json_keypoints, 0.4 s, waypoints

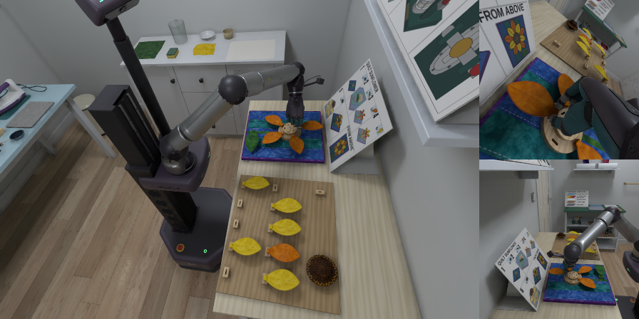R 563 228 71, 8 -4 -100, 2 -100 4, 4, tips 16 32 124, 16 57 125, 7 45 63, -10 42 56, -22 41 51. Base. Camera 514 -606 883, -18 60 -78, 98 16 -11
{"arm": {"points": [553.4, 232.6, 190.5, 562.8, 240.2, 70.5, 563.2, 215.7, 71.5], "thumb": [15.6, 31.6, 123.8], "index": [15.9, 57.3, 125.2], "middle": [6.8, 44.9, 62.5], "ring": [-10.4, 42.5, 55.9], "little": [-21.6, 41.3, 51.1]}, "base": [0.0, 0.0, 0.000]}

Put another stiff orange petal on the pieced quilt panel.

{"arm": {"points": [553.4, 232.0, 186.0, 564.0, 238.1, 66.2, 564.2, 218.1, 66.9], "thumb": [17.1, 44.7, 119.8], "index": [17.6, 45.4, 121.3], "middle": [6.7, 45.0, 63.2], "ring": [-10.6, 42.8, 55.4], "little": [-20.7, 40.5, 52.0]}, "base": [-0.3, -0.2, 0.000]}
